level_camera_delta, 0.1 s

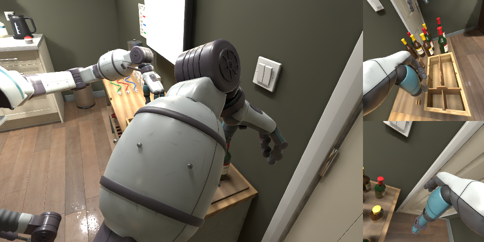R 157 328 363, 0 100 0, 99 0 17, 119, tips 21 -13 152, 30 130 154, 6 130 155. L -120 476 843, -7 99 -10, -75 1 66, 15, tips 21 -40 153, 30 -75 154, 6 -76 155. Base. Camera 1397, 2 54 84, 100 -4 0

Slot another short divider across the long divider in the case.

R500500500 L518494504502480498501t500500500i500500500m500500500 B500500500
